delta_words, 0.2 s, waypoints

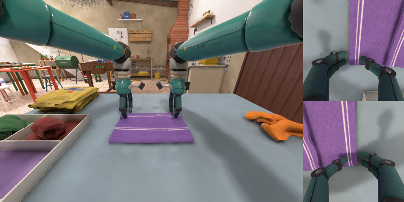R 102 235 412, 0 100 -2, 0 2 100, 33, tips 0 -25 145, 12 25 147, -12 25 147. L -108 235 409, 0 100 -2, 0 -2 -100, 33, tips 0 25 145, 12 -25 147, -12 -25 147. Base. Head 0 24. Camera 252, 0 41 91, 100 0 0

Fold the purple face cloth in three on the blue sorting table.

R down 2 tipaway 1 open 2t500498500i500500500m500500500 L down 2 tipaway 1 open 1t500501500i500500500m500500500 B500500500
